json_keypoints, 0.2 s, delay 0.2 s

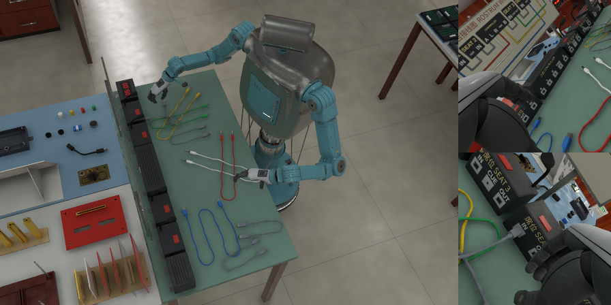R 425 -432 78, 1 -13 -99, 99 -11 3, 26, tips 16 26 124, 21 67 125, 5 67 125. L 422 254 183, 19 -23 -96, -61 73 -29, 96, tips 15 12 123, 21 -106 124, 4 -106 125. Base. Camera 1108 845 1795, -37 -40 -84, -77 63 4
{"right": {"points": [423.7, -415.9, 197.0, 402.7, -429.0, 77.4, 448.0, -434.1, 78.7], "thumb": [15.6, 26.3, 124.1], "index": [20.6, 66.9, 125.3], "middle": [4.6, 67.0, 125.5]}, "left": {"points": [398.9, 281.6, 297.4, 386.1, 297.0, 165.7, 457.0, 211.8, 199.8], "thumb": [15.1, 12.0, 123.1], "index": [21.2, -105.7, 124.2], "middle": [4.1, -106.2, 125.3]}, "base": [0.0, 0.0, 0.000]}

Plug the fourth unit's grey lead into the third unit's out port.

{"right": {"points": [407.1, -429.4, 195.3, 383.0, -430.9, 75.6, 422.7, -452.2, 76.4], "thumb": [15.4, 26.3, 124.1], "index": [20.6, 67.4, 125.3], "middle": [4.6, 67.1, 125.5]}, "left": {"points": [398.7, 281.7, 297.4, 385.9, 297.2, 165.6, 456.8, 211.9, 199.8]}, "base": [0.2, -0.1, 0.000]}
